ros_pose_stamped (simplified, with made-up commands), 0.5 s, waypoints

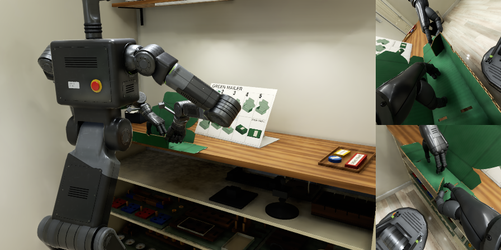R 275 -149 853, -32 31 -90, 93 28 -23, 0, tips 36 83 86, 26 138 103, 5 40 63, -9 38 59, -21 38 54. L 429 -12 837, 7 -3 -100, 21 98 -1, 61, tips 14 -11 123, 25 -88 125, 6 -86 125, -10 -40 66, -21 -39 60. Base. Camera -1171 -861 1367, 89 37 -25, 38 -92 -3
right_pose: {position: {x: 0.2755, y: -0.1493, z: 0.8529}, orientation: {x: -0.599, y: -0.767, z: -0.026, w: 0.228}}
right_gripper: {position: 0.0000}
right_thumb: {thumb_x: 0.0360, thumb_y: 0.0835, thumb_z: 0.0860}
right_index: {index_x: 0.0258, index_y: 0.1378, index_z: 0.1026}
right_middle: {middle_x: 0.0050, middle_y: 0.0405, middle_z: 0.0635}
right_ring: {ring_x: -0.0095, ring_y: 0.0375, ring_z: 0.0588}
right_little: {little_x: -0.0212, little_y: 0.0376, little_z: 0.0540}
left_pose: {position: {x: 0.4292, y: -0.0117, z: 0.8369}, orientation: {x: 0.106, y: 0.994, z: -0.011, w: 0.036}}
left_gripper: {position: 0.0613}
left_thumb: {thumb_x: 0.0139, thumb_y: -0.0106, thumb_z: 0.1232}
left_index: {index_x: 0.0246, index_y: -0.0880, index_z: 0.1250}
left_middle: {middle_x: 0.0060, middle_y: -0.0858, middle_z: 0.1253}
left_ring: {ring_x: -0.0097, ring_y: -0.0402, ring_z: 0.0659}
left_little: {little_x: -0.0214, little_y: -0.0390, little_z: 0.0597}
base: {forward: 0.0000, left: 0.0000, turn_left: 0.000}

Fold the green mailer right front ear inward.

right_pose: {position: {x: 0.2971, y: -0.1666, z: 0.8648}, orientation: {x: -0.533, y: -0.781, z: 0.063, w: 0.319}}
right_gripper: {position: 0.0003}
right_thumb: {thumb_x: 0.0348, thumb_y: 0.0764, thumb_z: 0.0883}
right_index: {index_x: 0.0263, index_y: 0.1378, index_z: 0.1026}
right_middle: {middle_x: 0.0050, middle_y: 0.0405, middle_z: 0.0633}
right_ring: {ring_x: -0.0096, ring_y: 0.0376, ring_z: 0.0586}
right_little: {little_x: -0.0205, little_y: 0.0382, little_z: 0.0549}
left_pose: {position: {x: 0.4278, y: -0.0059, z: 0.8206}, orientation: {x: 0.103, y: 0.994, z: -0.002, w: 0.035}}
left_gripper: {position: 0.0426}
left_thumb: {thumb_x: 0.0181, thumb_y: -0.0207, thumb_z: 0.1246}
left_index: {index_x: 0.0224, index_y: -0.0711, index_z: 0.1245}
left_middle: {middle_x: 0.0060, middle_y: -0.0859, middle_z: 0.1253}
left_ring: {ring_x: -0.0098, ring_y: -0.0402, ring_z: 0.0660}
left_little: {little_x: -0.0212, little_y: -0.0390, little_z: 0.0598}
base: {forward: 0.0000, left: 0.0001, turn_left: 0.000}
